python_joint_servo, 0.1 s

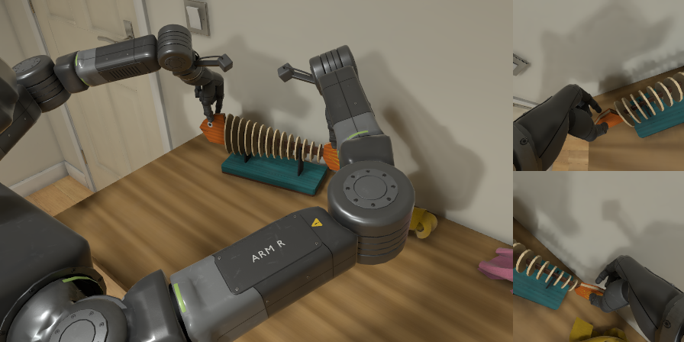R joints 112 32 -89 70 76 -69 35, 689 -185 142, 0 -1 -100, 100 10 0, 11, tips 15 28 124, 15 66 125, 6 44 74, -10 40 66, -22 39 60. L joints 110 27 -83 84 63 -89 68, 635 125 142, 0 0 -100, -97 -24 0, 12, tips 15 -28 125, 15 -66 126, 6 -43 74, -10 -40 66, -21 -39 60. Torso joints 180. Base. Camera -17 -486 604, 65 49 -59, 58 -82 -4
right.servo_j([1.954, 0.559, -1.558, 1.225, 1.335, -1.211, 0.611])
right.gripper.move(0.011)
right.move_thumb(0.015, 0.028, 0.124)
right.move_index(0.015, 0.066, 0.125)
right.move_middle(0.006, 0.044, 0.074)
right.move_ring(-0.010, 0.040, 0.066)
right.move_little(-0.022, 0.039, 0.060)
left.servo_j([1.912, 0.472, -1.456, 1.458, 1.098, -1.551, 1.191])
left.gripper.move(0.012)
left.move_thumb(0.015, -0.028, 0.125)
left.move_index(0.015, -0.066, 0.126)
left.move_middle(0.006, -0.043, 0.074)
left.move_ring(-0.010, -0.040, 0.066)
left.move_little(-0.021, -0.039, 0.060)
torso.move(0.180)
base.move(0.000, 0.000, 0.000)

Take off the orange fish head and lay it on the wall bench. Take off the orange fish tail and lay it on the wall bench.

right.servo_j([1.928, 0.574, -1.570, 1.254, 1.315, -1.183, 0.634])
right.gripper.move(0.005)
right.move_thumb(0.015, 0.034, 0.124)
right.move_index(0.015, 0.061, 0.125)
right.move_little(-0.021, 0.039, 0.060)
left.servo_j([1.881, 0.479, -1.464, 1.485, 1.072, -1.536, 1.218])
left.gripper.move(0.004)
left.move_thumb(0.015, -0.034, 0.125)
left.move_index(0.016, -0.061, 0.125)
left.move_ring(-0.010, -0.040, 0.065)
left.move_little(-0.021, -0.038, 0.060)
